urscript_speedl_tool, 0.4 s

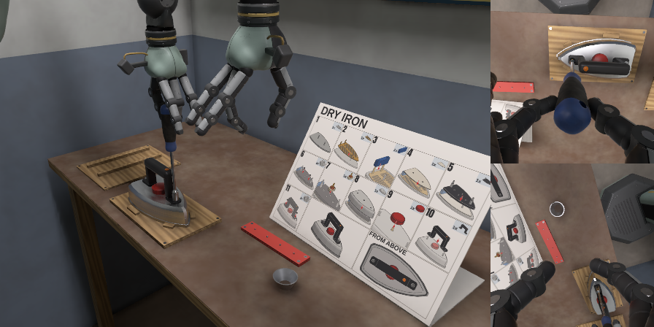R 18 218 618, 0 100 0, -91 0 -42, 36, tips 0 -28 145, 23 102 130, 0 26 146, -23 102 129. L -165 280 831, 0 100 0, -63 0 78, 26, tips 0 23 144, 23 -82 143, 0 -21 146, -23 -83 142. Base. Camera 550, 0 43 90, 100 1 0

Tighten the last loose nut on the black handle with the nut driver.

speedl(in_tool([0.000, 0.000, 0.000, 0.00, 0.00, 0.00]), a=5) # right
rq_move(181) # right
set_thumb([0.000, 0.000, 0.000]) # right
set_index([0.000, 0.000, 0.000]) # right
set_middle([0.000, 0.000, 0.000]) # right
set_ring([0.000, 0.000, 0.000]) # right
speedl(in_tool([0.001, 0.002, 0.003, 0.00, 0.00, 2.09]), a=5) # left
rq_move(231) # left
set_thumb([0.000, 0.000, 0.000]) # left
set_index([0.000, 0.000, 0.000]) # left
set_middle([0.000, 0.000, 0.000]) # left
set_ring([0.000, 0.004, 0.003]) # left
set_base([0.000, 0.000, 0.000])
